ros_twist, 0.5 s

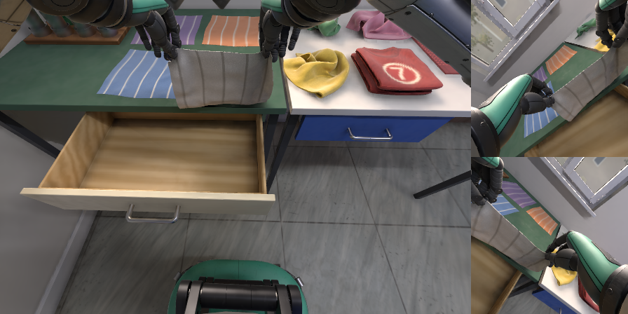R 552 -45 952, 25 0 -97, 96 15 24, 0, tips 18 56 122, 21 65 126, 4 42 123, -12 50 121, -28 52 110. L 550 145 952, 25 0 -97, -96 13 -24, 0, tips 18 -53 123, 22 -62 125, 5 -49 126, -13 -48 121, -27 -51 109. Base. Camera 198 3 1151, 52 3 -85, 4 -100 -1

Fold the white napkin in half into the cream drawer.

right_twist: {linear: {x: -0.034, y: -0.002, z: 0.060}, angular: {x: -0.01, y: 0.17, z: 0.01}}
right_gripper: {position: 0.000}
right_thumb: {thumb_x: 0.000, thumb_y: 0.000, thumb_z: 0.000}
right_index: {index_x: 0.000, index_y: 0.000, index_z: 0.000}
right_middle: {middle_x: 0.000, middle_y: 0.000, middle_z: 0.000}
right_ring: {ring_x: 0.000, ring_y: 0.000, ring_z: 0.000}
right_little: {little_x: 0.000, little_y: 0.000, little_z: 0.000}
left_twist: {linear: {x: -0.035, y: -0.001, z: 0.061}, angular: {x: -0.02, y: 0.20, z: 0.00}}
left_gripper: {position: 0.000}
left_thumb: {thumb_x: 0.000, thumb_y: 0.000, thumb_z: 0.000}
left_index: {index_x: 0.000, index_y: 0.000, index_z: 0.000}
left_middle: {middle_x: 0.000, middle_y: 0.000, middle_z: 0.000}
left_ring: {ring_x: 0.000, ring_y: 0.000, ring_z: 0.000}
left_little: {little_x: 0.000, little_y: 0.000, little_z: 0.000}
cmd_vel: {linear: {x: 0.000, y: 0.000}, angular: {z: 0.000}}
